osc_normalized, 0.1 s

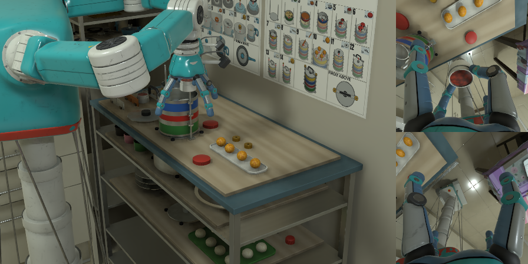R 366 -333 289, 0 0 -100, -92 -40 0, 126, tips 0 -83 117, 83 0 117, 0 83 117, -83 0 117. L 444 -23 248, -12 -7 -99, 57 -82 0, 39, tips 0 26 123, 84 0 118, 0 -26 123, -76 0 122. Base. Camera 63 -1543 750, 24 89 -39, 96 -27 -2

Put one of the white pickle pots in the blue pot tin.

[0.000, 0.000, 0.000, 0.000, 0.000, 0.000, -1.00, 0.000, 0.000, 0.000, 0.000, 0.000, 0.000, 0.000, 0.000, 0.000, 0.000, 0.000, 0.000, 0.013, 0.066, 0.019, 0.000, -0.001, -0.028, 0.62, 0.000, 0.000, 0.000, -0.012, 0.000, 0.008, 0.000, 0.000, 0.000, 0.000, 0.000, 0.000, 0.000, 0.000, 0.000]
